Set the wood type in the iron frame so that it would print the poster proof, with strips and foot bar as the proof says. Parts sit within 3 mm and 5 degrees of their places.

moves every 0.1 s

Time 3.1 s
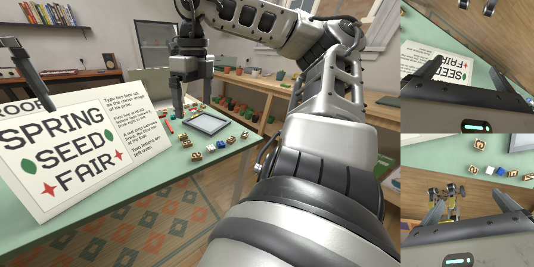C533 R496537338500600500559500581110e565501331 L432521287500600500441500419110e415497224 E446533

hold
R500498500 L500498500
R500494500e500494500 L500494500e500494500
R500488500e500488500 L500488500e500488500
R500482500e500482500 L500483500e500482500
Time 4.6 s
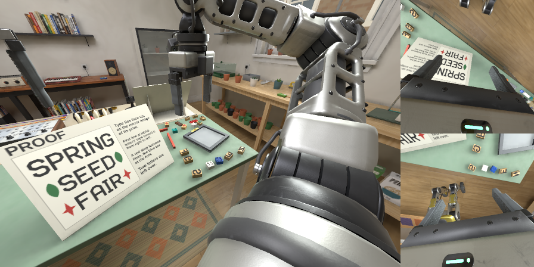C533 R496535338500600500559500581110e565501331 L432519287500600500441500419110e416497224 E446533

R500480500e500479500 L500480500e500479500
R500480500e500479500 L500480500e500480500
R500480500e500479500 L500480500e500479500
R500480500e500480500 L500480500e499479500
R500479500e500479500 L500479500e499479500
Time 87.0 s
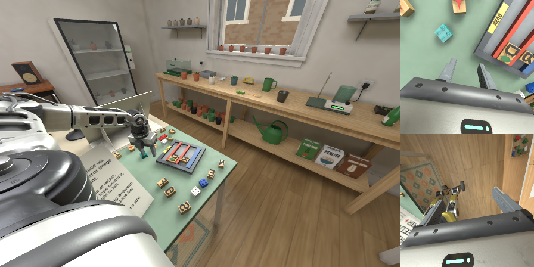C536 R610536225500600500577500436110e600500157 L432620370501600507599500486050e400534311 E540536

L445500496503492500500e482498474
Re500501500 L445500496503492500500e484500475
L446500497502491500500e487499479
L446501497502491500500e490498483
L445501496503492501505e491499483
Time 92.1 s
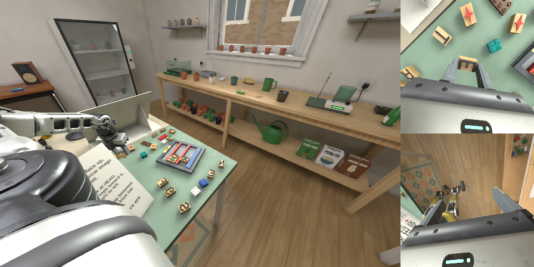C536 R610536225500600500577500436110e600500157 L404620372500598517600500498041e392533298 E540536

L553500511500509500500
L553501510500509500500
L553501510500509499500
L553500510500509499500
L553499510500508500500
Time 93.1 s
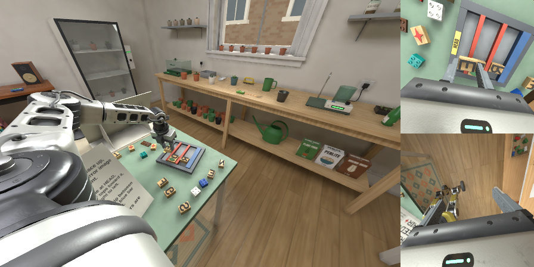C536 R610536225500600500577500436110e600500157 L457621383505599516595500468041e412537323 E540536

L533505507500506500500
L523507505501504499500
L512508502
L504505501500501500500
L500503500
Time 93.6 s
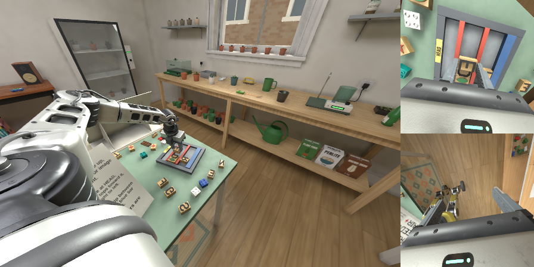C536 R610536225500600500577500436110e600500157 L468624385507598516592500462041e420538329 E540536

L500501500
hold
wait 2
L500505500
L500511499
L500513498
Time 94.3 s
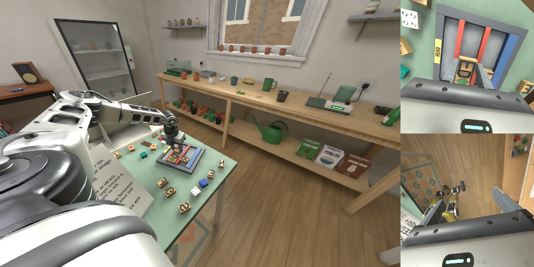C536 R610536225500600500577500436110e600500157 L468627385507599516592500462041e421539329 E540536

L500511498
L499508497
L499505497
L499503498
hold
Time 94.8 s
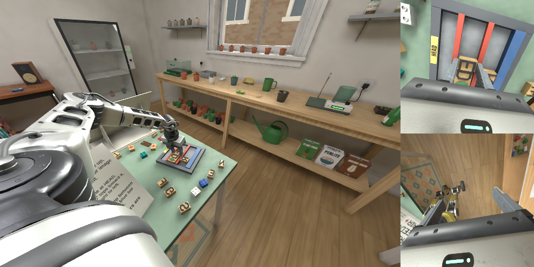C536 R610536225500600500577500436110e600500157 L468631384507598516592500462041e422540330 E540536

hold
hold
L500500500500500500514
L500500500500500500504
L500497500
L500493500
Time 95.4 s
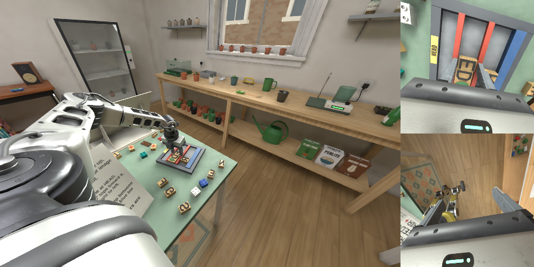C536 R610536225500600500577500436110e600500157 L468630384507599516592500462045e422540330 E540536

L502487499499502500500
L507482496499506501500
L515480490499513501500
L524483483498523501500
L534489477497532502505
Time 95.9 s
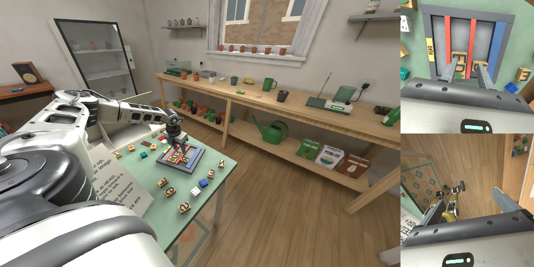C536 R610536225500600500577500436110e600500157 L474622380508599513583500444045e420538329 E540536

L542495471496540503500e519498511
L547499468497545504500e525498513
L547500467498546505500e530499514
L546500468498545505500
L545500469499545505500
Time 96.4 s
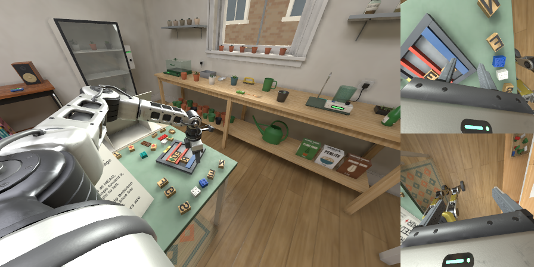C536 R610536225500600500577500436110e600500157 L498620363506600501518500402050e434537336 E540536

L540503472500540504504
L532508478500533503500
L522512485500523502500
L512514491500513501500
L505513496500506501500
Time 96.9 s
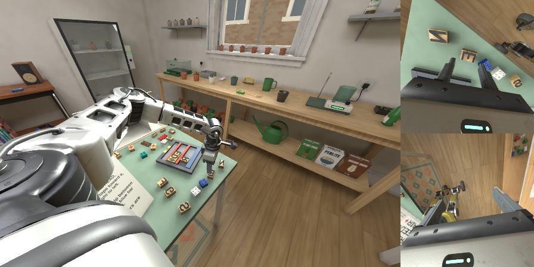C536 R610536225500600500577500436110e600500157 L513625353500600500466500406054e448540339 E540536

L502510499
L501506500
hold
hold
hold
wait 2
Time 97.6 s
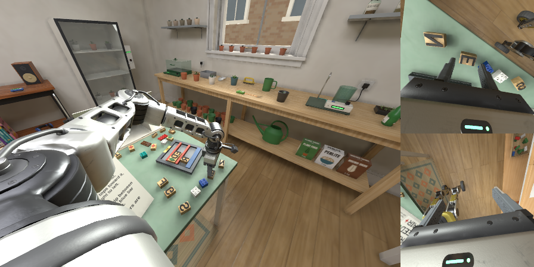C536 R610536225500600500577500436110e600500157 L513628353500600500464500407054e450541339 E540536

L500506499500500500497
L500512498
L500513499
L500511500
L500509500
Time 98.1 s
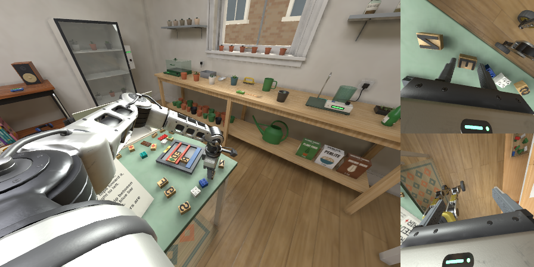C536 R610536225500600500577500436110e600500157 L513633352500600500464500407051e451544339 E540536

L500506500
hold
L500501500
L500500500500499500460
L500500500500499500460
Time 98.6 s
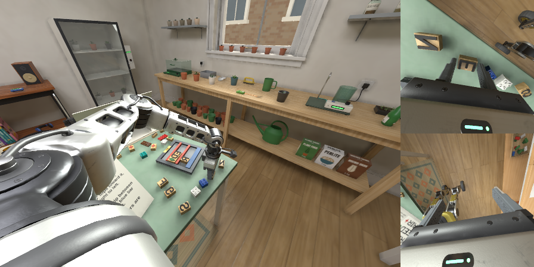C536 R610536225500600500577500436110e600500157 L513634352500600500465500406041e452544339 E540536

L500500500500500500460
L500500500500500500490
L500500500500500500490
L500500500500500500490
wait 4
L500495500
L500489500e498492501
L499481501500499500500e495488501
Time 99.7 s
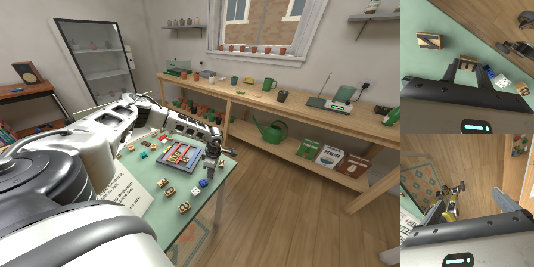C536 R610536225500600500577500436110e600500157 L513632352500600500465500406041e451543339 E540536

L496476503500496500500e490487500
L489474510500489500500
L482478518500480500500
L472486526500471500500
L465493533500463500500
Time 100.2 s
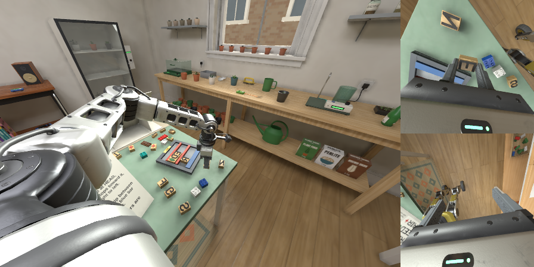C536 R610536225500600500577500436110e600500157 L506621359500600500492500400041e443538338 E540536

L460498537500459500500
L459500539500457500500
L459500540500457500500
L459500539500457500500
L461502536500459501500
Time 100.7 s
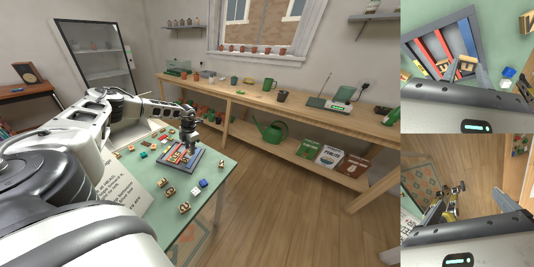C536 R610536225500600500577500436110e600500157 L484621380500600499565499424041e434539335 E540536

L465503533501464501500e500501500
L473506525501472501500e503502501
L482507518501481500500e505504502
L491508510500490500500e506503501
L497507504500496500500
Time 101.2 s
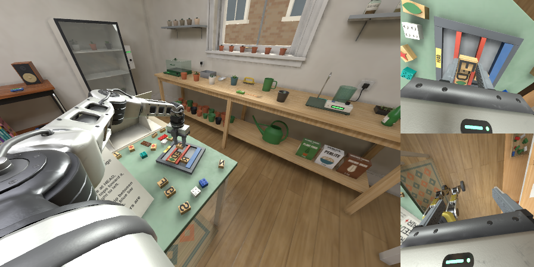C536 R610536225500600500577500436110e600500157 L471624392500600500592500461041e435540336 E540536

hold
hold
hold
hold
hold
L500506499
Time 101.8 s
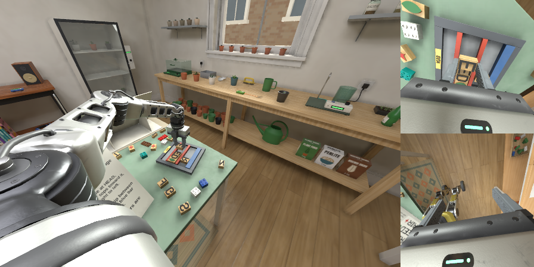C536 R610536225500600500577500436110e600501157 L471625392500600500592500462041e436541336 E540536

L500512499
L499514498
L499511498
L498508496
L498505496
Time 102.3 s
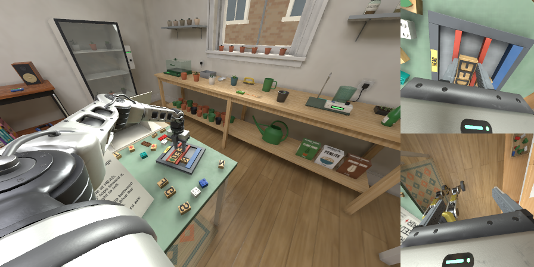C536 R610536225500600500577500436110e600501157 L471631390500600500592500462041e437543336 E540536

L499503498
L500502500
L500501500
hold
hold
L500500500500500500514
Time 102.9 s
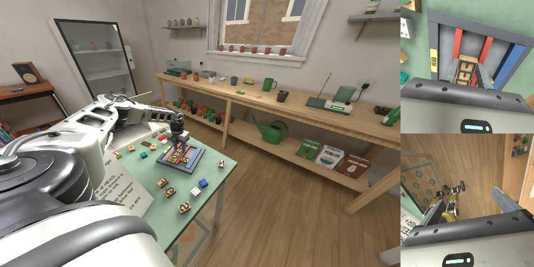C536 R610536225500600500577500436110e600501157 L470632390500600500592500462041e436543336 E540536

L500500500500500500504
L500497500
L500493500
L500487498500499500500
L502481493500497500500
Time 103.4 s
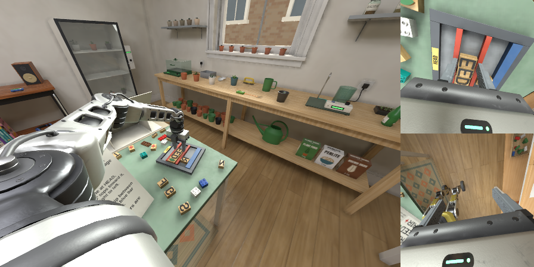C536 R610536225500600500577500436110e600501157 L470630390500600500592500462045e435542335 E540536

L503479484500494500500
L505482473500491500500
L507489461499487500504
L509495451499483500500
L509499446500481500500
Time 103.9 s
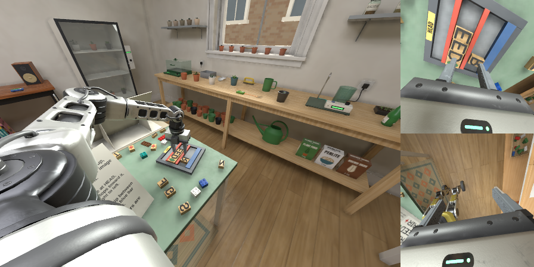C536 R610536225500600500577500436110e600501157 L474621373500600500598500481049e423537331 E540536

L510500444500480500500
L510501443499480500500
L510501443499480500500
L510501444499480500500
L510500444499480500505
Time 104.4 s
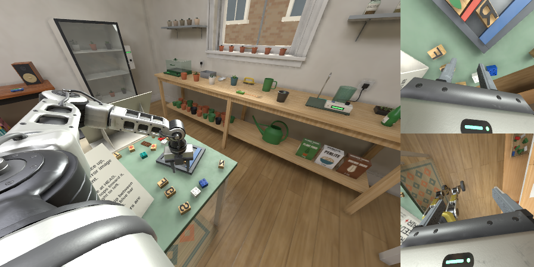C536 R610536225500600500577500436110e600500157 L479621343500600500598500517049e415537326 E540536

L510500444500480500503
L510501445500481500500
L509503451499483500500e511504507
L508507460499485500500e514505509
L506511472500489500500e513505509
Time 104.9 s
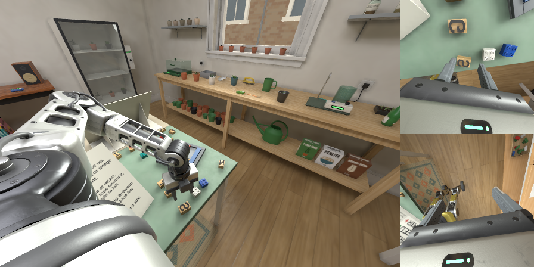C536 R610536225500600500577500436110e600500157 L484622317500600500588500548052e419539328 E540536

L502514484499494500505
L501513493
L500510498500499500497
L500506500
hold
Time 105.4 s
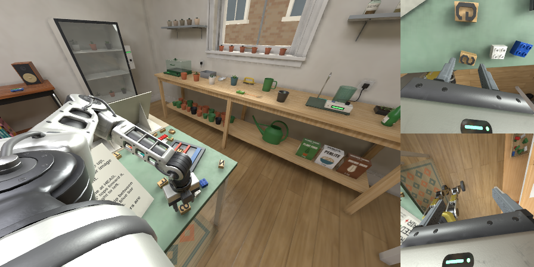C536 R610536225500600500577500436110e600500157 L485628312500600500585500553054e422541330 E540536

hold
hold
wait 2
L500506501500501500497
L500511502500503500507
L499512501
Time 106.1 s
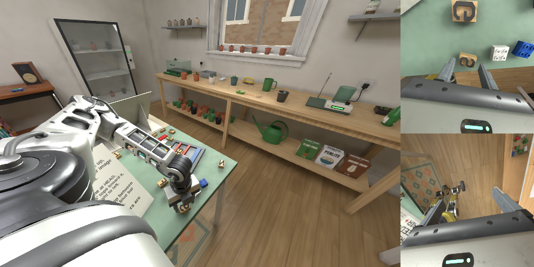C536 R610536225500600500577500436110e600500157 L485631313500600500586500551054e423542330 E540536

L499511501
L500509500
L501506500
hold
L500501500
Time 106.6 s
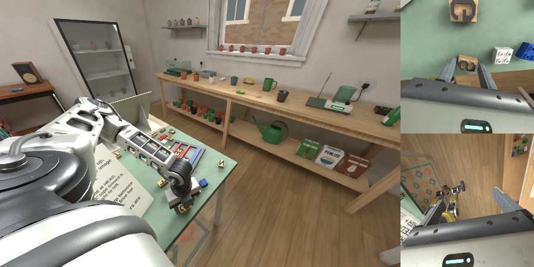C536 R610536225500600500577500436110e600500157 L485634313500600500586500551051e425544331 E540536

L500500500500500500460
L500500500500500500460
L500500500500500500460
hold
hold
L500500500500500500460
L500500500500500500490
L500500500500500500490
L500500500500500500490
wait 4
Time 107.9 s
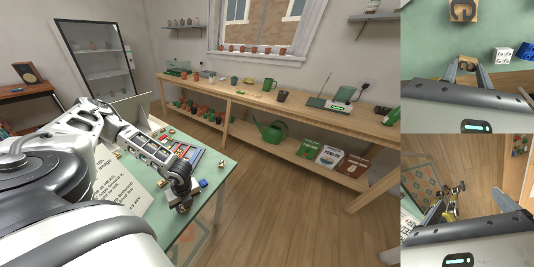C536 R610536225500600500577500436110e600500157 L485635313500600500586500551041e425544331 E540536

L500495500
L500490500
L500483501
L500478504500501500500
L499476512500504500500
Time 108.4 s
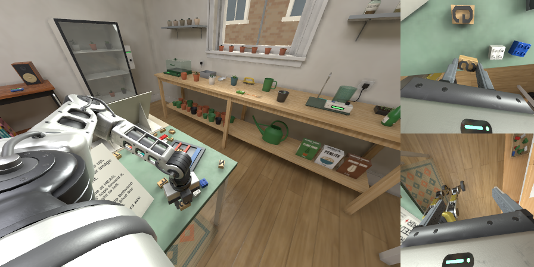C536 R610536225500600500577500436110e600500157 L485627314500600500587500549041e422541329 E540536

L498478520500507500500
L496484532500510500500
L495491542500513500500
L494497549500515500500
L493499552500516500500
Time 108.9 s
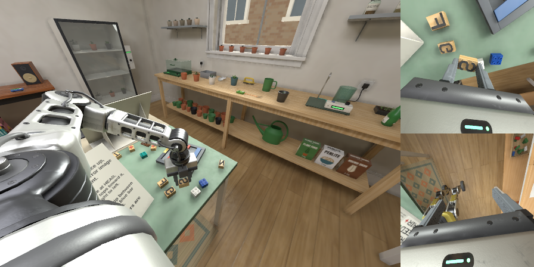C536 R610536225500600500577500436110e600500157 L483621332500600500595500532041e416537326 E540536

L493500553500516500500
L493500553500517500500e508497506
L494500553501517500500e512497508
L494499553501517500500e514498509
L493500553501517500500
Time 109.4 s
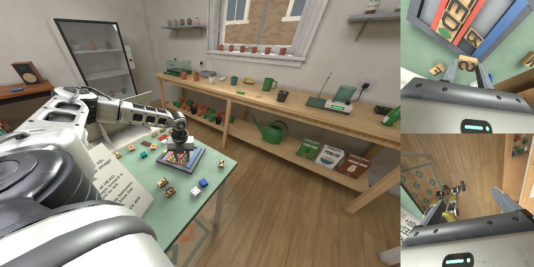C536 R610536225500600500577500436110e600500157 L478620363500600499600500499041e421536329 E540536

L493500553501517500500
L493500553500517500500
L493500553500517500500
L494502549501515500500
L494504543501513500500
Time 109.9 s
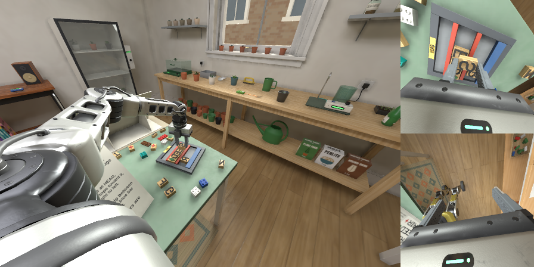C536 R610536225500600500577500436110e600500157 L475621390500600499596499471041e434538335 E540536

L495507533501510500500
L497508522501507500500
L498508511501504501500
L499506504
L500504501
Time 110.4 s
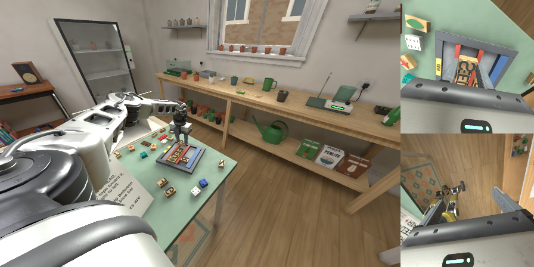C536 R610536225500600500577500436110e600500157 L474624398500600500593500462041e444543338 E540536

hold
hold
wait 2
L501505500
L501511500
L501513499
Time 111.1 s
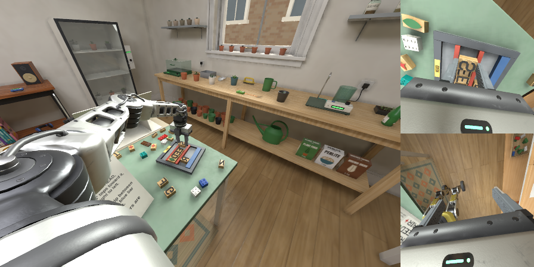C536 R610536225500600500577500436110e600500157 L474627398500600500593500462041e445544338 E540536

L499511497
L498509496
L498506497
L499503498499500500500
hold
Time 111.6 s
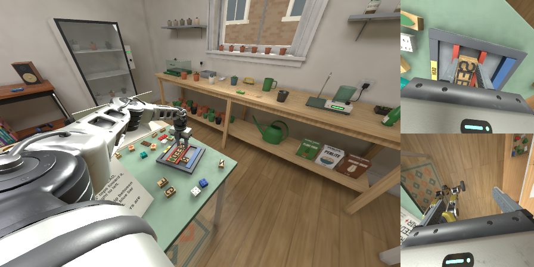C536 R610536225500600500577500436110e600500157 L473631397500600500593500462041e445546338 E540536

L500501500
hold
hold
hold
L500500500500500500515
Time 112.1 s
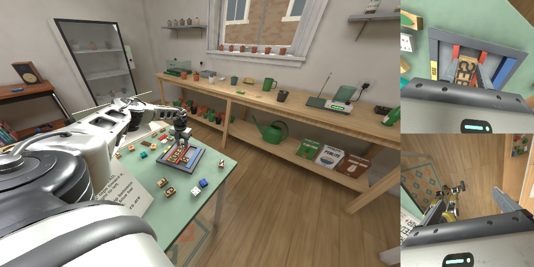C536 R610536225500600500577500436110e600500157 L473631397500600499593500462045e445546338 E540536

L500500500500500500504
L500497500
L500493500
L498487500500501500500
L494482499500504500500
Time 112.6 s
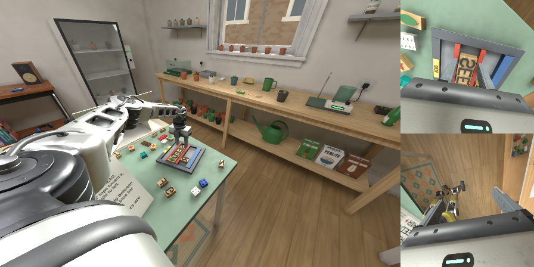C536 R610536225500600500577500436110e600500157 L473627397500600499592500461045e444545338 E540536

L485480497500508500500
L473482495500514500500
L461487494500520500503
L453494493500524500500
L448499492500527500505
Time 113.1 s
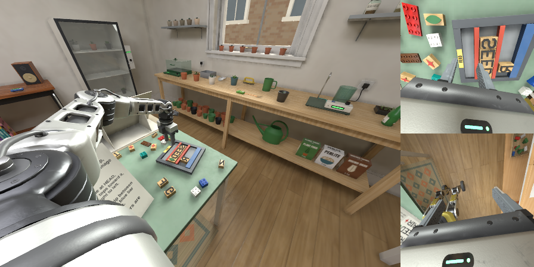C536 R610536225500600500577500436110e600500157 L454620394499600500574500433045e429540333 E540536

L446501491500529499500
L449501492500527499503
L454501494500524500500
L464500495500519500500
L476500496500513500500
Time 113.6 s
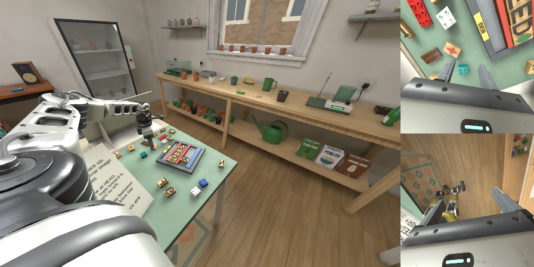C536 R610536225500600500577500436110e600500157 L432621390500600500542500409053e415538325 E540536

L487500498500507500500
L495500499
L499500500500500500504
L500500500
L500500500500500500497
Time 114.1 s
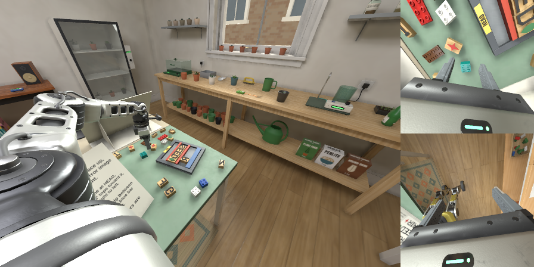C536 R610536225500600500577500436110e600500157 L429621389501600500536500407057e414538324 E540536

hold
hold
B501500500
B507500500
B519500500
B532500500
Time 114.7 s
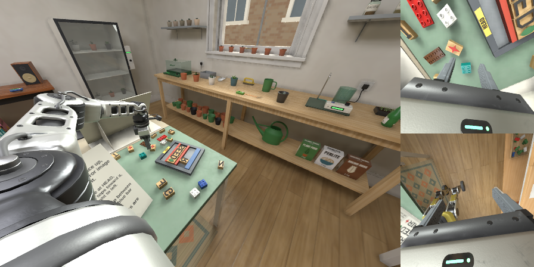C536 R610535225500600500577500436110e600500157 L429620390501600500536500407054e414538325 E540536

B544500500
B554500500
B561500500
B564500500
B563500500
